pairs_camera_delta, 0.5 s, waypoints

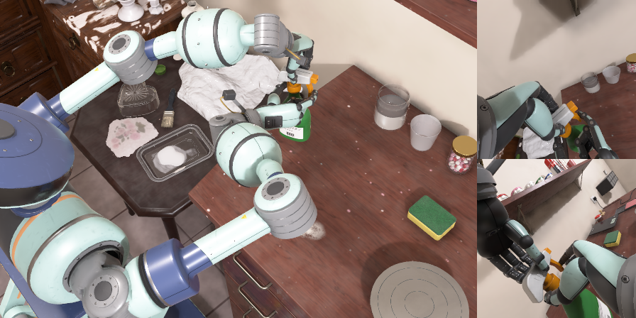R 141 -163 1435, 42 -63 65, 91 26 -33, 38, tips 15 12 125, 13 85 125, 6 44 68, -10 41 60. L 139 -196 1407, 6 60 80, -56 68 -47, 18, tips 14 -27 124, 19 -60 126, 4 -60 125, -13 -58 121. Camera 1286, -7 -60 -80

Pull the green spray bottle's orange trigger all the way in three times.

R: position x=+1 y=+1 z=-1 rotation rx=+0.0 ry=+0.1 rz=+0.0 grip=+7 thumb thumb_x=+1 thumb_y=-6 thumb_z=-1 index index_x=+3 index_y=+4 index_z=+0 middle middle_x=+0 middle_y=+0 middle_z=+5 ring ring_x=+0 ring_y=+0 ring_z=+5 | L: position x=-1 y=-1 z=-2 grip=-15 thumb thumb_x=+4 thumb_y=-35 thumb_z=-14 index index_x=+0 index_y=+24 index_z=-11 middle middle_x=+0 middle_y=+6 middle_z=-2 ring ring_x=+1 ring_y=+5 ring_z=-2
